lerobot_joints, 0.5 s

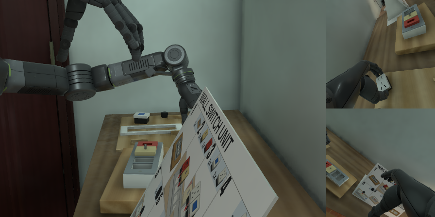R joints 134 45 -76 111 -87 102 -114, 435 -163 333, 0 0 -100, 100 0 0, 96, tips 15 -12 123, 21 106 124, 4 106 125, -13 107 122, -28 104 102. L joints 79 41 -47 56 90 -83 -55, 637 316 40, 0 0 -100, -47 88 0, 42, tips 15 -17 124, 24 -75 126, 6 -75 125, -10 -40 63, -21 -40 57. Torso joints 181. Base. Camera 508 -849 422, 4 97 -26, 100 -5 -3
{"right_j1.pos": 134.0, "right_j2.pos": 44.9, "right_j3.pos": -75.8, "right_j4.pos": 111.0, "right_j5.pos": -87.2, "right_j6.pos": 102.3, "right_j7.pos": -113.8, "right_grip.pos": 100, "right_thumb_x.pos": 15.0, "right_thumb_y.pos": -12.0, "right_thumb_z.pos": 123.1, "right_index_x.pos": 21.1, "right_index_y.pos": 105.7, "right_index_z.pos": 124.2, "right_middle_x.pos": 4.0, "right_middle_y.pos": 106.2, "right_middle_z.pos": 125.3, "right_ring_x.pos": -12.5, "right_ring_y.pos": 106.7, "right_ring_z.pos": 121.6, "right_little_x.pos": -28.2, "right_little_y.pos": 104.4, "right_little_z.pos": 102.2, "left_j1.pos": 78.7, "left_j2.pos": 40.9, "left_j3.pos": -46.7, "left_j4.pos": 56.5, "left_j5.pos": 90.3, "left_j6.pos": -82.5, "left_j7.pos": -54.6, "left_grip.pos": 44, "left_thumb_x.pos": 15.4, "left_thumb_y.pos": -17.4, "left_thumb_z.pos": 124.4, "left_index_x.pos": 23.7, "left_index_y.pos": -74.9, "left_index_z.pos": 125.6, "left_middle_x.pos": 6.4, "left_middle_y.pos": -74.5, "left_middle_z.pos": 125.4, "left_ring_x.pos": -9.8, "left_ring_y.pos": -40.1, "left_ring_z.pos": 62.8, "left_little_x.pos": -20.9, "left_little_y.pos": -39.5, "left_little_z.pos": 56.7, "t1.pos": 180.7, "forward.pos": 0.0, "left.pos": 0.0, "turn_left.pos": 0.0}

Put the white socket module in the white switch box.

{"right_j1.pos": 134.0, "right_j2.pos": 44.8, "right_j3.pos": -75.8, "right_j4.pos": 111.0, "right_j5.pos": -87.2, "right_j6.pos": 102.3, "right_j7.pos": -113.8, "right_grip.pos": 100, "right_thumb_x.pos": 14.9, "right_thumb_y.pos": -11.9, "right_thumb_z.pos": 123.1, "right_index_x.pos": 21.1, "right_index_y.pos": 105.6, "right_index_z.pos": 124.3, "right_middle_x.pos": 3.9, "right_middle_y.pos": 106.2, "right_middle_z.pos": 125.3, "right_ring_x.pos": -12.6, "right_ring_y.pos": 106.7, "right_ring_z.pos": 121.6, "right_little_x.pos": -28.2, "right_little_y.pos": 104.3, "right_little_z.pos": 102.2, "left_j1.pos": 83.8, "left_j2.pos": 40.5, "left_j3.pos": -46.0, "left_j4.pos": 55.9, "left_j5.pos": 89.9, "left_j6.pos": -87.2, "left_j7.pos": -52.1, "left_grip.pos": 29, "left_thumb_x.pos": 16.3, "left_thumb_y.pos": -32.7, "left_thumb_z.pos": 121.4, "left_index_x.pos": 22.7, "left_index_y.pos": -66.8, "left_index_z.pos": 123.6, "left_middle_x.pos": 6.4, "left_middle_y.pos": -66.4, "left_middle_z.pos": 123.3, "left_ring_x.pos": -9.7, "left_ring_y.pos": -40.6, "left_ring_z.pos": 57.6, "left_little_x.pos": -20.8, "left_little_y.pos": -40.2, "left_little_z.pos": 53.4, "t1.pos": 180.8, "forward.pos": 0.0, "left.pos": 0.0, "turn_left.pos": 0.0}
